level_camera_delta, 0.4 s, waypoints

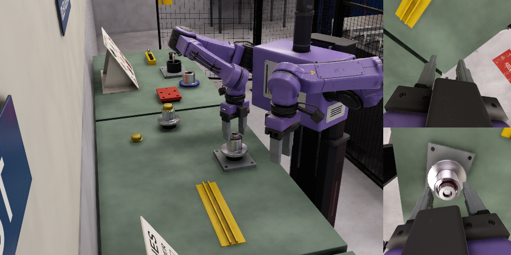R 127 655 1276, -1 100 0, -81 0 -59, 62. L 219 554 946, 0 100 0, 67 0 74, 42. Base. Camera 766, -2 44 90, 100 4 0

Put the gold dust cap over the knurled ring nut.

R500491500500494500500 L500500501499501500500 B500500500
